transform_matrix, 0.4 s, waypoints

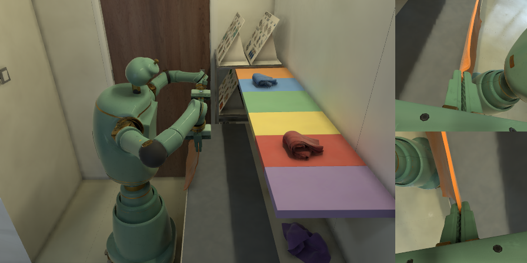R 382 -213 1074, 0 18 -98, 100 0 0, 3. L 387 211 1067, -1 -77 -64, -100 -5 7, 3. Base. Camera 422 -1300 1767, -3 87 -49, 100 2 -3
right matrix: 0.004 1.000 0.005 0.382 0.984 -0.004 0.176 -0.213 0.176 0.004 -0.984 1.074; gripper: 0.003
left matrix: 0.080 -0.997 -0.007 0.387 -0.640 -0.046 -0.767 0.211 0.765 0.066 -0.641 1.067; gripper: 0.003
base: 0.000 0.000 0.000

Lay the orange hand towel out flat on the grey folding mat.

right matrix: 0.002 1.000 0.007 0.381 0.985 -0.004 0.175 -0.213 0.175 0.006 -0.985 1.074
left matrix: 0.079 -0.997 -0.008 0.386 -0.641 -0.045 -0.766 0.212 0.764 0.065 -0.642 1.067
base: 0.008 -0.001 0.000
